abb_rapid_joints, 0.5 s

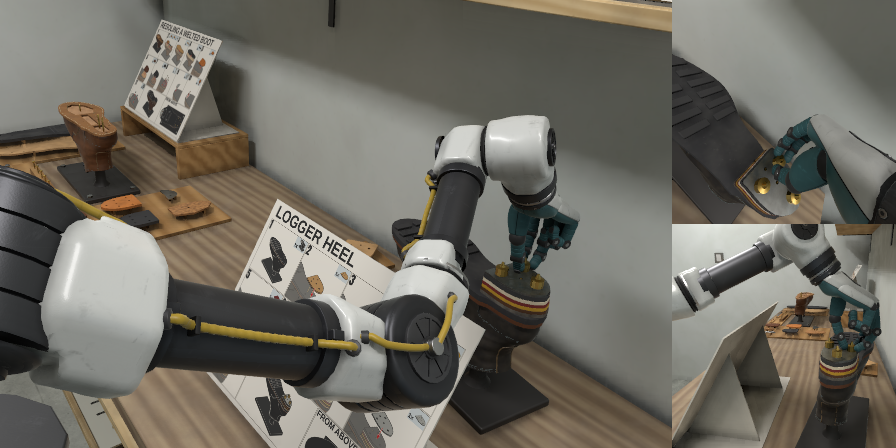R joints 38 47 71 24 -80 23, 513 -631 237, -1 0 -100, 76 -65 0, 9, tips 16 34 124, 24 59 125, 5 58 124, -10 40 59, -21 40 54. Torso joints 405. Base. Camera -267 -396 658, 90 4 -44, 7 -100 4
MoveAbsJ [38.3,47.0,71.5,23.9,-80.5,23.4], vmax, fine, tool0;
g_MoveTo 9.2;
Set_thumb [15.6,34.3,124.0];
Set_index [23.9,58.8,124.9];
Set_middle [5.2,58.2,124.4];
Set_ring [-9.6,40.2,59.1];
Set_little [-21.1,39.9,53.7];
Set_torso [404.8];
Set_base [0.0,0.0,0.0];

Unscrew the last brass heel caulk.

MoveAbsJ [50.4,51.4,53.3,54.0,-81.3,-34.1], vmax, fine, tool0;
g_MoveTo 0.0;
Set_thumb [15.5,52.4,118.0];
Set_index [22.0,50.7,121.8];
Set_middle [6.1,51.3,121.4];
Set_ring [-10.1,41.6,56.5];
Set_little [-21.2,40.9,51.3];
